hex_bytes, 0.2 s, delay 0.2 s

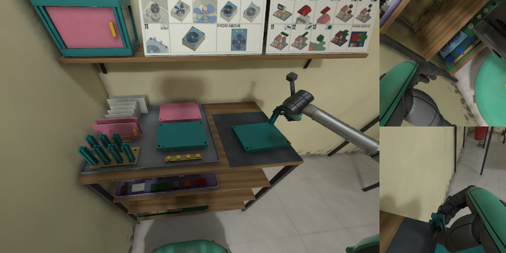R 430 377 495, -10 77 63, 99 6 9, 15, tips 17 33 125, 23 62 126, 6 63 125, -10 43 56, -22 42 51. L -248 815 -107, -7 100 3, 1 3 -100, 96, tips 15 12 123, 21 -106 124, 4 -106 125, -13 -107 122, -28 -104 102. Base. Head -6 36. Camera 1283, 1 70 72, 100 -2 0

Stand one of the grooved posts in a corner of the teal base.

800800800800800800FFF80E80C800800800800800800800800800800800800800800800800800800800000800800800800800800800800800800800800800800800800800800800800
